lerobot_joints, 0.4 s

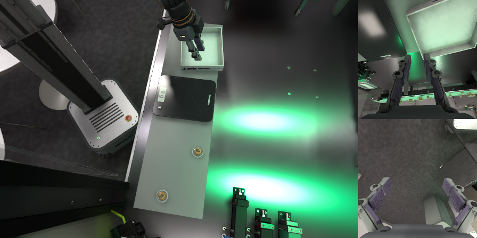R joints -18 83 89 84 -72 -1, 393 -547 174, 0 0 -100, 0 100 0, 106. L joints -20 60 111 36 -72 58, 414 455 120, 25 24 -94, -59 80 5, 28. Torso joints 869. Camera 755 146 717, -29 17 -94, 59 81 -3
{"right_j1.pos": -18.3, "right_j2.pos": 83.3, "right_j3.pos": 89.0, "right_j4.pos": 83.6, "right_j5.pos": -71.6, "right_j6.pos": -1.0, "right_grip.pos": 100, "left_j1.pos": -19.8, "left_j2.pos": 59.6, "left_j3.pos": 110.6, "left_j4.pos": 36.2, "left_j5.pos": -72.3, "left_j6.pos": 58.0, "left_grip.pos": 27, "t1.pos": 868.5}

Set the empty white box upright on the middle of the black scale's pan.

{"right_j1.pos": -18.3, "right_j2.pos": 83.2, "right_j3.pos": 89.0, "right_j4.pos": 83.6, "right_j5.pos": -71.6, "right_j6.pos": -1.0, "right_grip.pos": 100, "left_j1.pos": -18.6, "left_j2.pos": 46.6, "left_j3.pos": 109.6, "left_j4.pos": 17.6, "left_j5.pos": -74.5, "left_j6.pos": 68.5, "left_grip.pos": 27, "t1.pos": 868.6}
